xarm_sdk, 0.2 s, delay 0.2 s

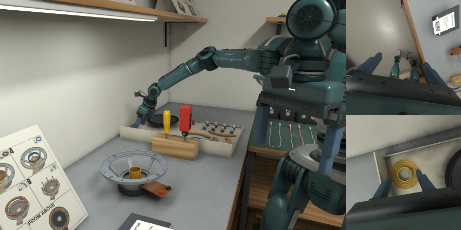R 275 -808 61, 24 -35 -91, -82 -57 0, 66. L 457 120 335, 0 0 -100, 0 -100 0, 110. Base. Camera 852 353 524, -53 -79 -30, -83 55 2
right.set_servo_cartesian([274.9, -808.1, 61.0, 179.9, -24.8, -55.2])
right.set_gripper_position(511)
left.set_servo_cartesian([456.8, 120.0, 335.5, 180.0, 0.0, 0.0])
left.set_gripper_position(850)
base.move(0.0, 0.0, 0.0)

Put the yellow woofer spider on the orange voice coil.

right.set_servo_cartesian([275.0, -809.0, 50.6, 179.9, -24.8, -55.1])
